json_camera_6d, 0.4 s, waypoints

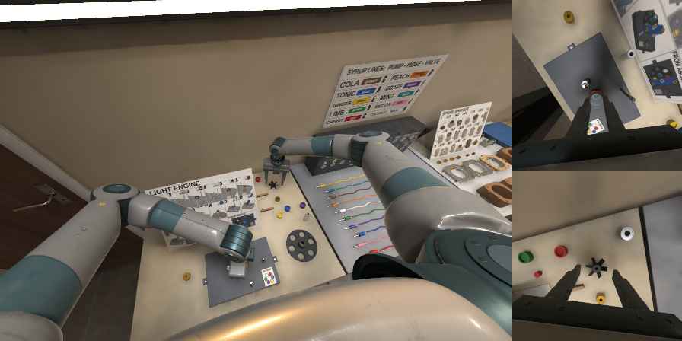R 104 64 950, 0 65 76, 99 9 -8, 76. L -49 350 639, 0 64 77, 7 -76 64, 30. Base. Camera 811, 0 -64 -76
{"right": {"position": [0.104, 0.064, 0.950], "rotation": [0.124, -0.757, 0.641, 0.992, 0.092, -0.082], "gripper": 0.076}, "left": {"position": [-0.049, 0.350, 0.639], "rotation": [-0.998, -0.053, 0.044, 0.069, -0.764, 0.642], "gripper": 0.030}, "base": [0.000, 0.000, 0.000]}

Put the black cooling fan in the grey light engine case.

{"right": {"position": [0.102, 0.064, 0.949], "rotation": [0.124, -0.757, 0.641, 0.992, 0.093, -0.083], "gripper": 0.076}, "left": {"position": [-0.052, 0.351, 0.638], "rotation": [-0.998, -0.053, 0.045, 0.069, -0.764, 0.641], "gripper": 0.023}, "base": [0.000, 0.000, 0.000]}
